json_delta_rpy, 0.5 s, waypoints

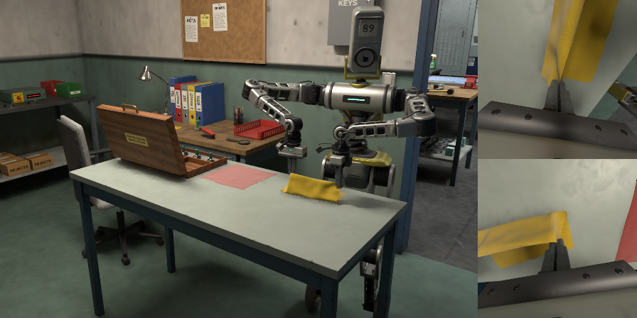R 368 -189 82, 0 1 -100, -8 -100 -1, 2. L 394 17 79, 1 0 -100, -100 4 -1, 2. Base. Camera 1953 413 680, -84 -45 -30, -47 88 -1

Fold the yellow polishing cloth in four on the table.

{"right": {"position": {"x": -25.9, "y": -3.6, "z": -17.5}, "rotation": {"roll": -0.2, "pitch": 0.1, "yaw": 8.7}, "grip": 0.01}, "left": {"position": {"x": -30.6, "y": -0.9, "z": -14.9}, "rotation": {"roll": 0.1, "pitch": 0.3, "yaw": 2.9}, "grip": 0.00}}
